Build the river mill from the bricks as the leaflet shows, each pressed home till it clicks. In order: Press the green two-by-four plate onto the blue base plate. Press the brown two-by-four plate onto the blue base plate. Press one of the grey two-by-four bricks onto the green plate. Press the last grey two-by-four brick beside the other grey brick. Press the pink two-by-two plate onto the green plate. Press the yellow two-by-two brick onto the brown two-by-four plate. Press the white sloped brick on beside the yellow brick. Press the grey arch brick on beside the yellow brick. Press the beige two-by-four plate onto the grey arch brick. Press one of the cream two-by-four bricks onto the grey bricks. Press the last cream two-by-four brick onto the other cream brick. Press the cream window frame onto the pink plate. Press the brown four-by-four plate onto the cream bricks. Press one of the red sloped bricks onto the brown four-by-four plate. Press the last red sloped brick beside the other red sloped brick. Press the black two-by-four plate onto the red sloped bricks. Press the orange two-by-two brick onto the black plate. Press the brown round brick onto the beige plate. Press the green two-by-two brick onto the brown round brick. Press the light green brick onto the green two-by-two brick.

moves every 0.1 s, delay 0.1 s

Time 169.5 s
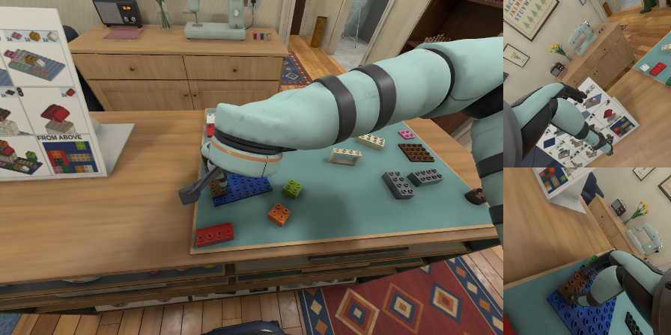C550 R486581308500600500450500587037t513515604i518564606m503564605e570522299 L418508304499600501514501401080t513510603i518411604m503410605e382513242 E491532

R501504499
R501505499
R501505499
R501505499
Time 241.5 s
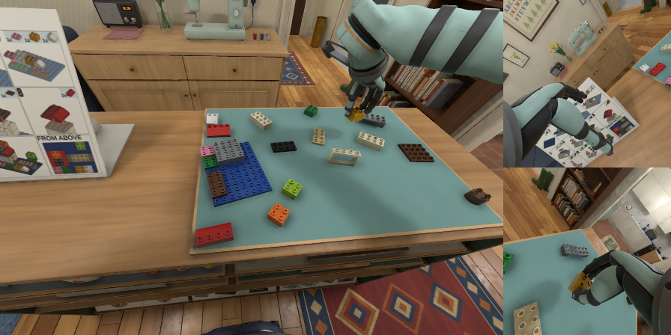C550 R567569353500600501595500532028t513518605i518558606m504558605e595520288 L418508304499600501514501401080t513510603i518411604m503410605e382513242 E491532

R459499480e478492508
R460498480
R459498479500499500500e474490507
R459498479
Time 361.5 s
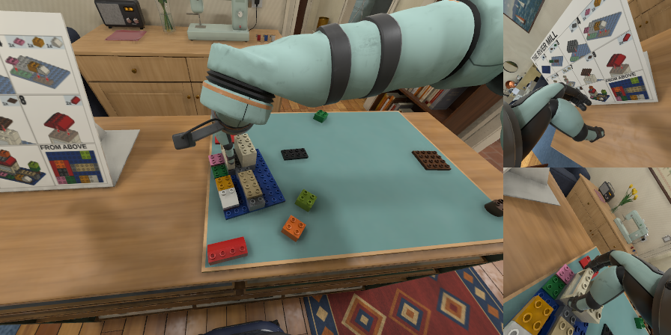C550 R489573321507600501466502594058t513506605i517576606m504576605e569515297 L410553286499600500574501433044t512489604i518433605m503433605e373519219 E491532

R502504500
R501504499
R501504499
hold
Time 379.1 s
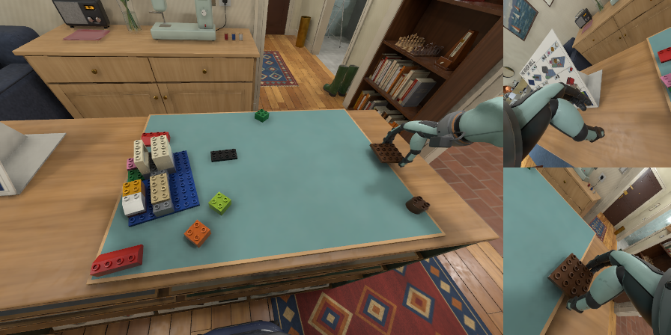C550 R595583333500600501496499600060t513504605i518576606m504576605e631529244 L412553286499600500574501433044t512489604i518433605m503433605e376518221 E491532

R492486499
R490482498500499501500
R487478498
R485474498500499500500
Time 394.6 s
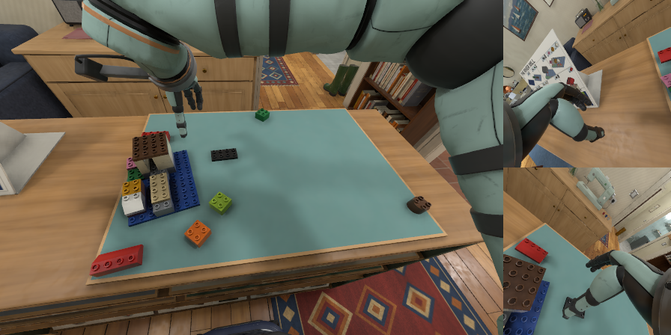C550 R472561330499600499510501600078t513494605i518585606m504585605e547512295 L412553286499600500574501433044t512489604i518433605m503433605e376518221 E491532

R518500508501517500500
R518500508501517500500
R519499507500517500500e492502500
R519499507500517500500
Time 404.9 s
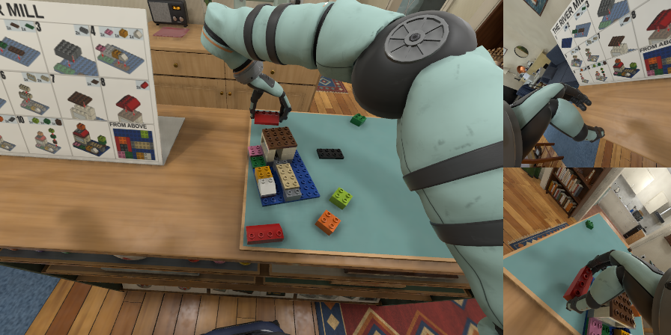C550 R512574354500600501600500497059t513503605i518575606m504575605e538522298 L410553286499600500574501433044t512489604i518433605m503433605e374519219 E491532

R506470477500494500500
R509483467500492500500e532477495
R510493462500491500500
R509498463499491500500
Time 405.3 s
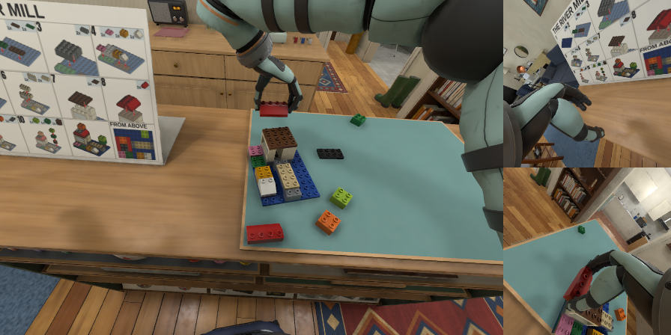C550 R515562343500600501600500507059t513503605i518575606m504575605e547510294 L410553286499600500574501433044t512489604i518433605m503433605e374519219 E491532

R508500467499492500500
R506501473499493500500
R506503479499494500500
R504506487
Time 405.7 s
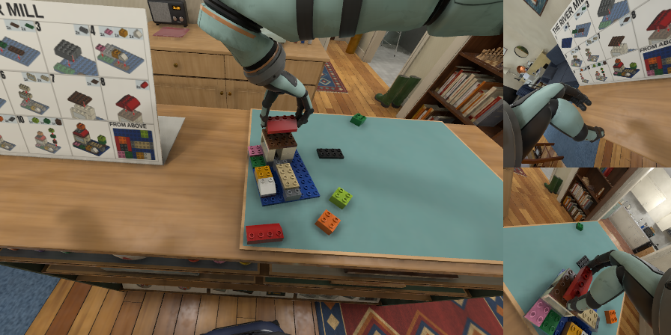C550 R518562330500600501598500519059t513503605i518575606m504575605e559505292 L410553286499600500574501433044t512489604i518433605m503433605e373519219 E491532

R502508494499499500500
R501505497
hold
hold
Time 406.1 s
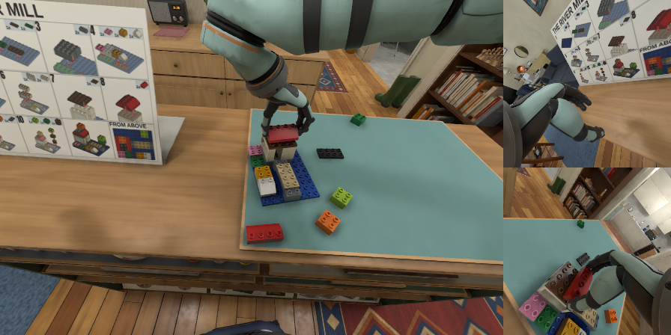C550 R518565327500600501598500521059t513503605i518575606m504575605e562506292 L410553286499600500574501433044t512489604i518433605m503433605e373519219 E491532

hold
R502500498
R503501498499500500500
R502501498
R502501498499501501500
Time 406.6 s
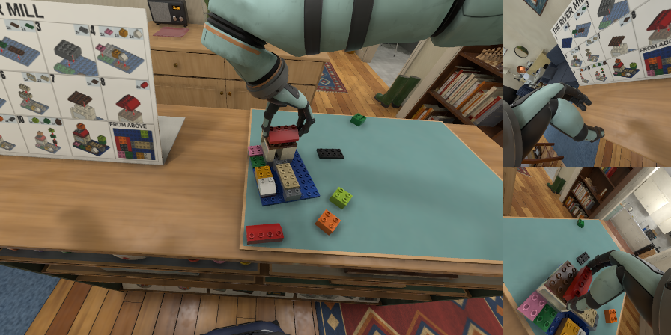C550 R519565327500600500598500521059t513503605i518575606m504575605e562506292 L410553286499600500574501433044t512489604i518433605m503433605e373519219 E491532

R501501498t501513500i499494500m500495500
R501500499500500500500
hold
hold
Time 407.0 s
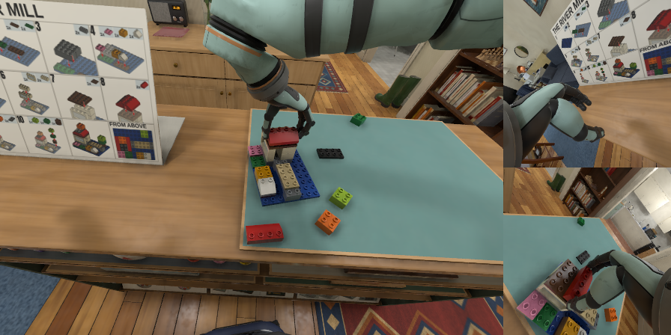C550 R519566327499600499598501520059t513503605i517575606m504575605e562506293 L410553286499600500574501433044t512489604i518433605m503433605e373519219 E491532

R501500499
R501501500501499499500
R501501500
R501501499
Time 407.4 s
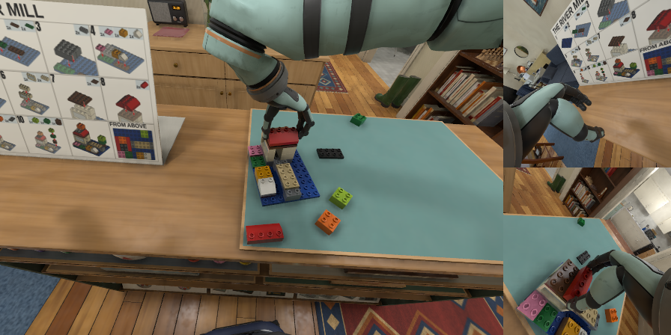C550 R518567327500600500598500521059t513503605i517575606m504575605e562507293 L410553286499600500574501433044t512489604i518433605m503433605e373519219 E491532

hold
R501501499
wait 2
R501502499t501515499i500491500m500493499
Rt501526497i500484499m500490498
R501503499t501530496i500481499m500488499
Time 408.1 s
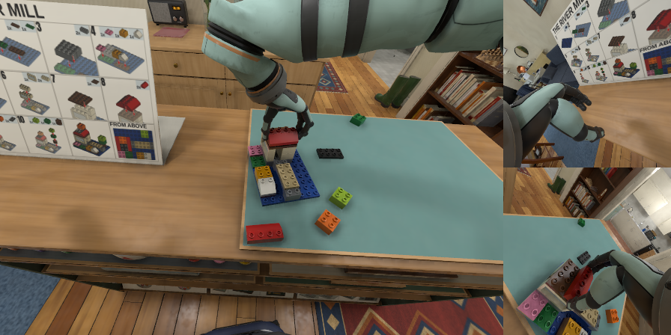C550 R518567327500600500598500521058t513504605i518574605m503575605e562507293 L410553286499600500574501433044t512489604i518433605m503433605e373519219 E491532

R501504499t501532495i500480498m500487498
R501505499
R501506499501500501500
R502507499i499480498
R502508499
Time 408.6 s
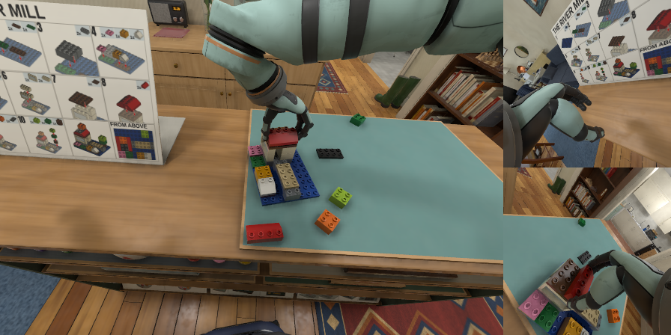C550 R518568327499600501598500521058t513504605i518575605m503575605e562507294 L410553286499600500574501433044t512489604i518433605m503433605e373519220 E491532

R502508499500500500500
R502506499501500500500
R502507499
hold
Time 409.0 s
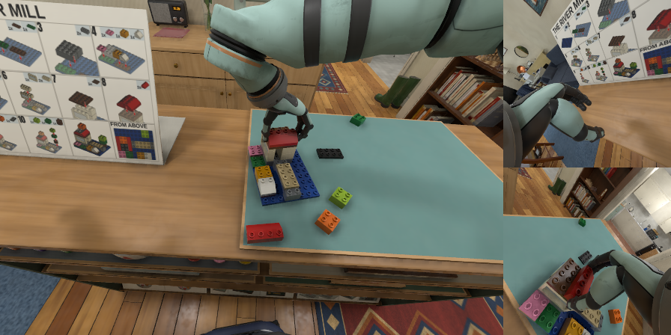C550 R519569327499600503598500521058t513504605i517574605m503574604e563508294 L410553286499600500574501433044t512489604i518433605m503433605e374519220 E491532

hold
hold
R501508499
hold
R502508499
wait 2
R502503499t500516499i500490500m500494500
R501500499t501500500i500500501m500499500
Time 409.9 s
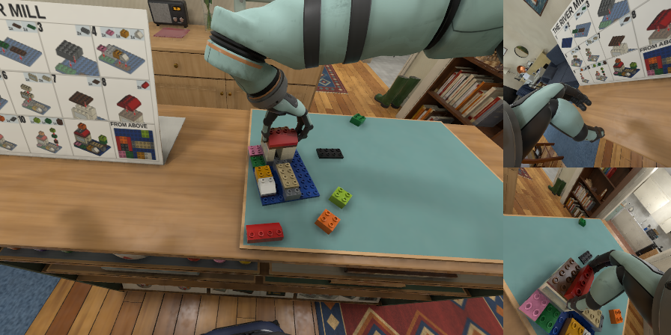C550 R519569327499600503598500521058t513504605i517574605m503574604e563508294 L410553286499600500574501433044t512489604i518433605m503433605e374519220 E491532

R501500500t500499500i500501500m500501500
R501499499t500499500i500502500m500502500
R501496499t500499500i500502500m500502500
R501492499t500498500i500503500m500503500
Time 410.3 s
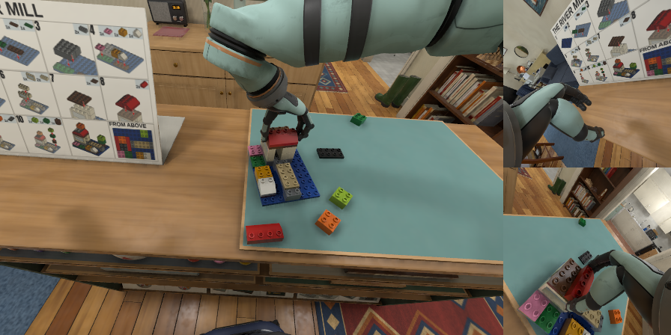C550 R518568327499600502598500521063t513501604i517576605m503576605e563507293 L410553286499600500574501433044t512489604i518433605m503433605e373519219 E491532

R501488499t500492500i500507500m500508500
R501485499t500493500i500507500
R501482499
R501480499t500499500e498493496
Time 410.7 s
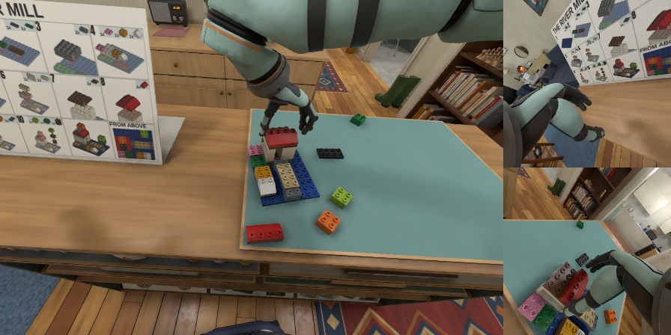C550 R518563327499600502598500521077t513494604i518584605m503583605e562505291 L410553286499600500574501433044t512489604i518433605m503433605e373519219 E491532

R501487499m500501501
Rt500501500
R501499500
hold
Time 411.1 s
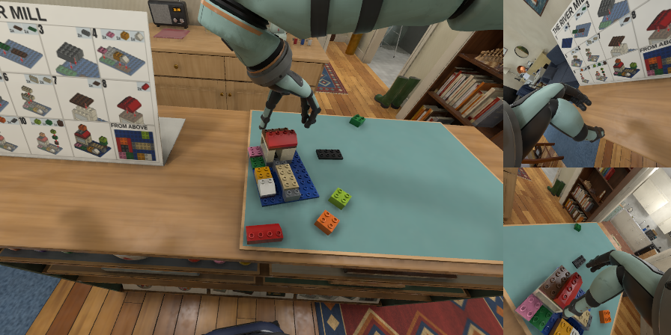C550 R518560327499600502598500521078t513494604i518585605m503585605e562503291 L410554286499600500574501433044t512489604i518433605m503433605e373519219 E491532

R501499498
R501502495
R500504491500501500500
R498504484
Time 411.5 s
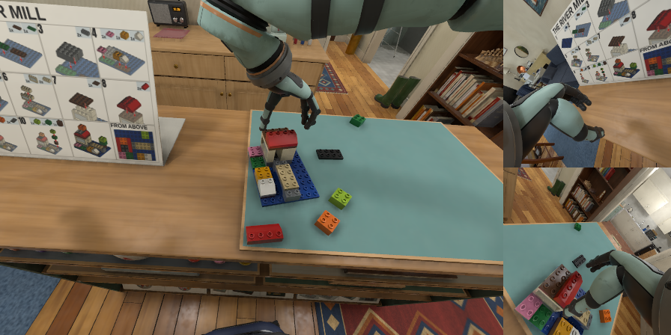C550 R518560326499600502598500521078t513495604i518585605m503585606e562503290 L410554286499600500574501433044t512489604i518433605m503433605e373519219 E491532

R496502476500502500500
R495499467
R494498461499503500500
R493499458499504500500
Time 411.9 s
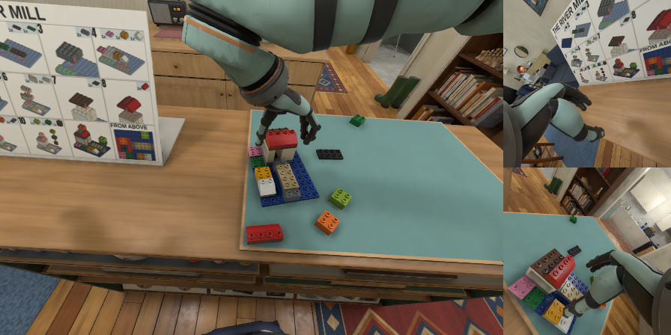C550 R516561317500600503598500519078t513495604i518585605m503585606e563502290 L410554286499600500574501433044t512489604i518433605m503433605e373519219 E491532

R492500457499503500500
R492500456498503500500e492500500
R492501457498503500500e489499499
R492509462499503500500e487504503
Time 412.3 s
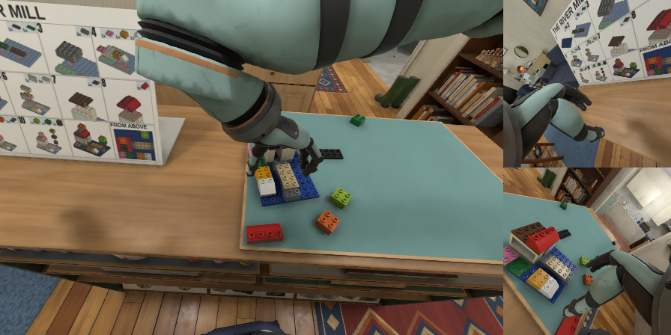C550 R512561296500600502599500514078t513495604i518585605m503585606e560501289 L410553286499600500574501433044t512489604i518433605m503433605e373519219 E491532

R493518467499503501500
R495524474
R498526482498502500500
R500525489
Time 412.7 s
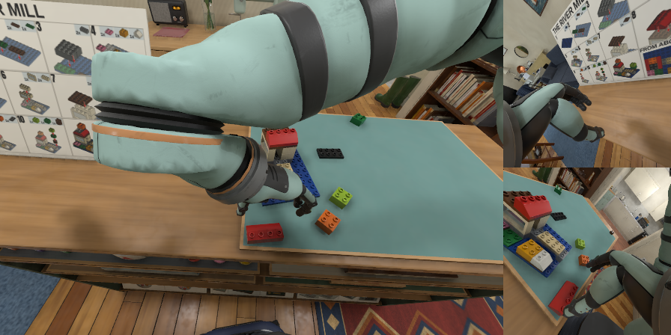C550 R509570283500600502599500511078t513495604i518585605m503585606e554506293 L410553286499600500574501433044t512489604i518433605m503433605e374519219 E491532

R500521495
R501516498
R501511499
R502506500
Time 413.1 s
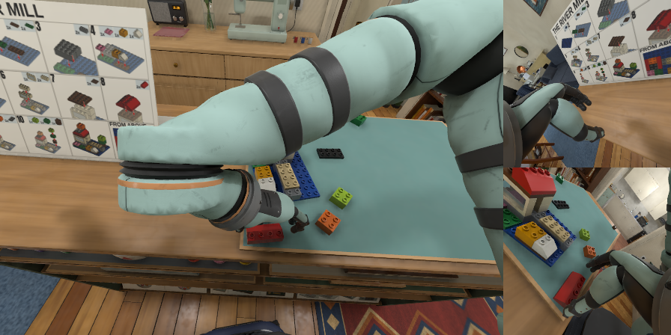C550 R509579281500600500600500510078t513495604i518585605m503585606e551514297 L410553286499600500574501433044t512489604i518433605m503433605e374519219 E491532

hold
hold
hold
R501501498
R501504498
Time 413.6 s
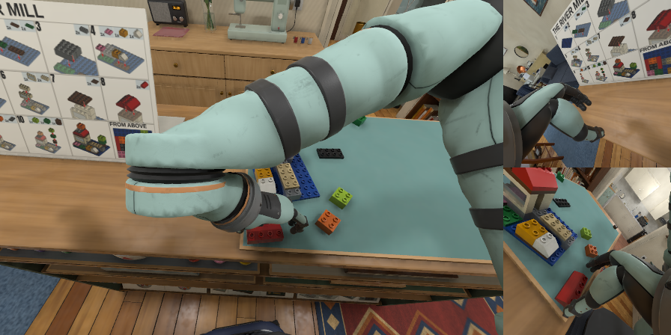C550 R509580282500600500600500510078t513495604i518585605m503585606e551516298 L410553286499600500574501433044t512489604i518433605m503433605e374519219 E491532

R501507499
R501508499
R501508499
R501506499
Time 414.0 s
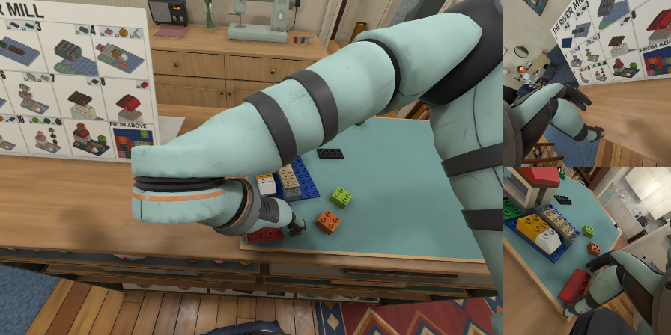C550 R509583281500600500600500510078t513495604i518585605m503585606e551518299 L410553286499600500574501433044t512489604i518433605m503433605e374519219 E491532

R501503499
hold
hold
hold
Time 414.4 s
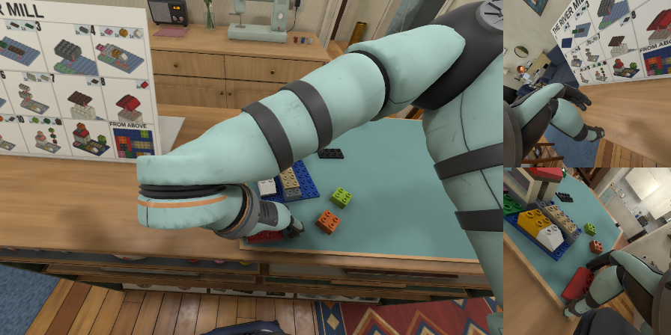C550 R509585281500600500600500510078t513495604i518585605m503585606e550520299 L410553286499600500574501433044t512489604i518433605m503433605e374519219 E491532

R500499499t500506500i500495500m500495500
R500500499t500512500i500489500m500490500
Rt500512500i500489500m500489500
Rt500503500i500494500m500493500
Rt500504500i500499500m500501499
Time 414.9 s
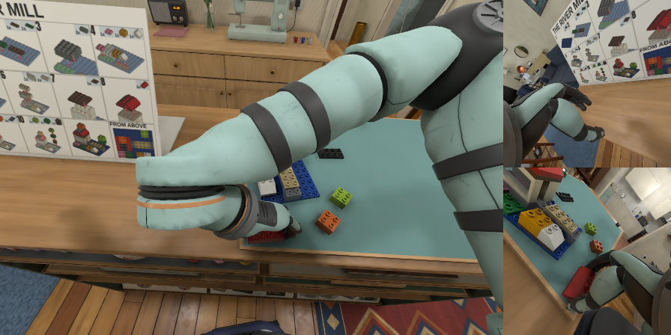C550 R509585281500600500600500510061t513503604i517576606m503576606e550520299 L410553286499600500574501433044t512489604i518433605m503433605e374519219 E491532

Rt500509501i500497501m500500499
Rt500514500i500495500
Rm500497500
Rt500512500i500491500m500494500
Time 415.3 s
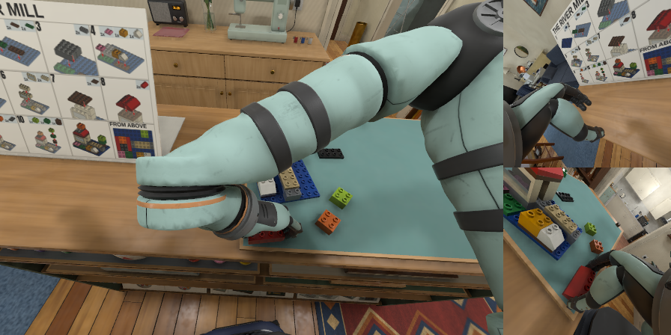C550 R509585281500600500600500510060t513505605i518577606m503578605e550520299 L410553286499600500574501433044t512489604i518433605m503433605e374519219 E491532

hold
R501498500
R501494500
R501488499
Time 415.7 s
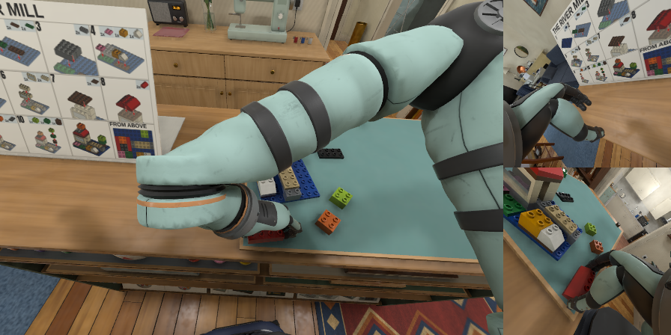C550 R509585282500600500600500510059t513504605i518576606m503576605e550520299 L410553286499600500574501433044t512489604i518433605m503433605e374519219 E491532

R501481499
R501476501
R502470508
R503465515500499500500
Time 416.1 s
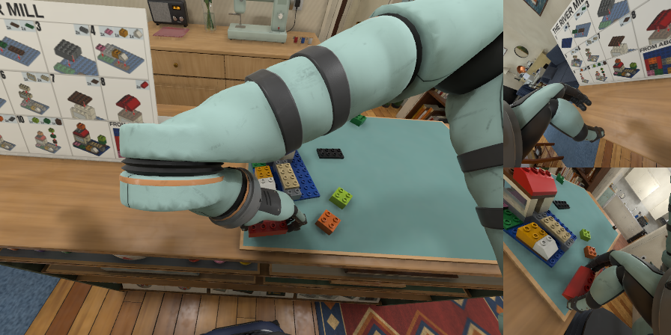C550 R509576282500600500600500510059t513504605i518576606m503576605e552514297 L410553286499600500574501433044t512489604i518433605m503433605e374519219 E491532

R504463519
R505464521501499500500t501513499m500496500
R507471526501498500500
R508480533501498501500
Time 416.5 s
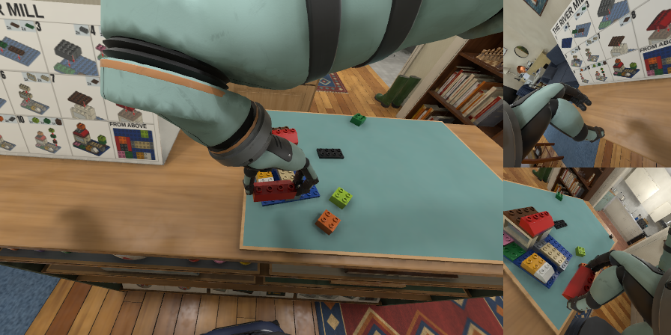C550 R510561292499600500599501511059t513504605i518576606m503576605e557501289 L410553286499600500574501433044t512489604i518433605m503433605e373519219 E491532

R508490538502498501500
R508497540502498500500
R508499541502498500500
R507499542502498500500e498507507
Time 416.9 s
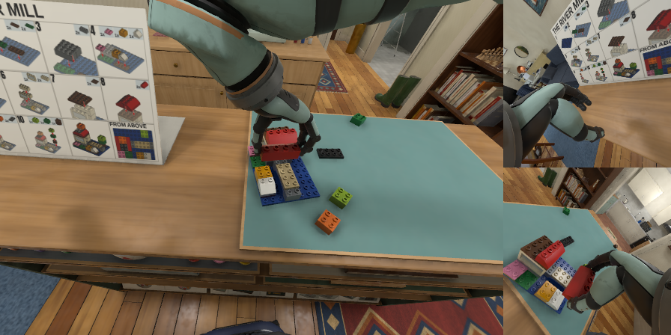C550 R513557309499600501599501514059t513505604i518576606m503577605e560497286 L410553286499600500574501433044t512489604i518433605m503433605e373519219 E491532

R507500541501498500500
R507501539502498500500
R507502536502497501500
R506502531
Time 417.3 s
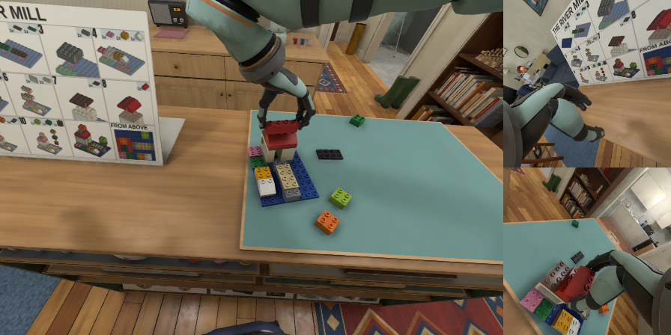C550 R516558327498600502599502517059t513505604i518576606m503577605e559500288 L410554286499600500574501433044t512489604i518433605m503433605e373519219 E491532

R505509519
R502516508
R500515502
R500511500
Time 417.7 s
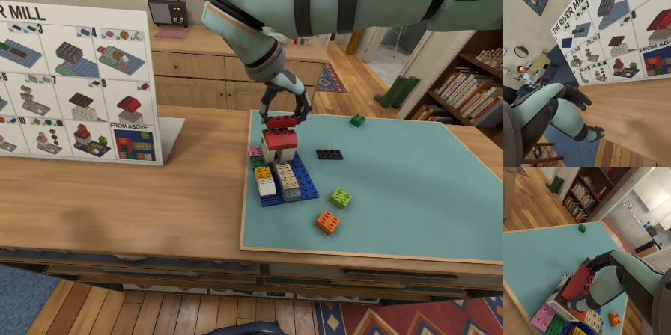C550 R517563335498600502598502518059t513505604i518576606m503577605e558503291 L410554286499600500574501433044t512489604i518433605m503433605e373519219 E491532

R501506499
R501502499t502512500i499492500
hold
hold
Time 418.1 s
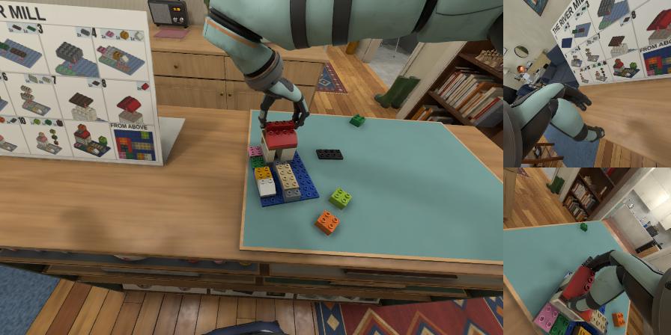C550 R517566335498600503598502518059t514505604i517576605m503576605e558505292 L410554286499600500574501433044t512489604i518433605m503433605e373519219 E491532

R500499498501499500500
R500500498
R500500498500499499500
R500500498500499499500
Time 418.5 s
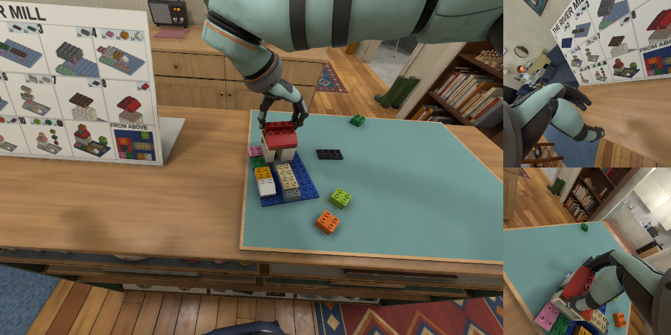C550 R517566335498600503598501519059t514504605i517576605m503576605e558506292 L410554286499600500574501433044t512489604i518433605m503433605e373519219 E491532

R500500498t499512500
R500500498
hold
hold
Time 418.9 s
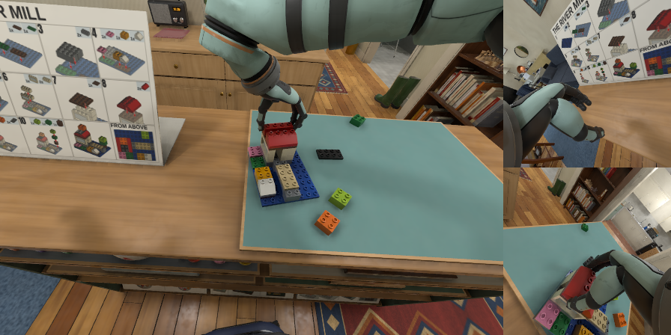C550 R516567334499600504598501520059t513504605i517576605m503576605e557506292 L410554286499600500574501433044t512489604i518433605m503433605e373519219 E491532

R502500499499499500500
hold
R502500498499499500500
hold
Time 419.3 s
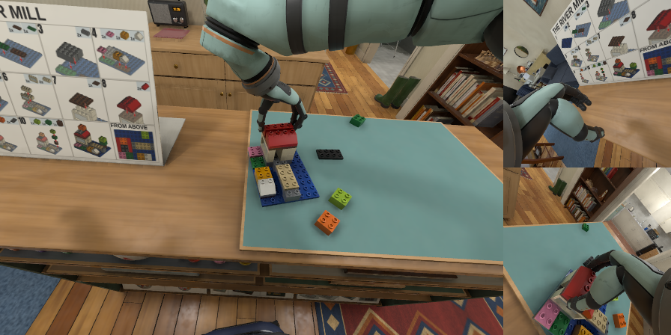C550 R516567334499600502598501521059t513504605i517576605m503576605e557506292 L410554286499600500574501433044t512489604i518433605m503433605e373519219 E491532

hold
hold
R502499499500501501500
R503499499500501502500
R503499499
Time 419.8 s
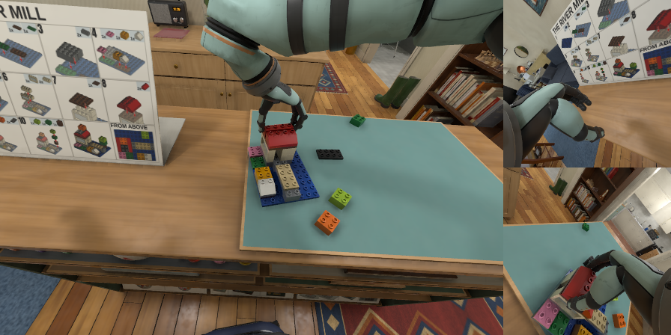C550 R516567334498600502598501521059t513504605i517576605m503576605e558506293 L410554286499600500574501433044t512489604i518433605m503433605e373519219 E491532

R502500498
R501501498
R501501499
hold
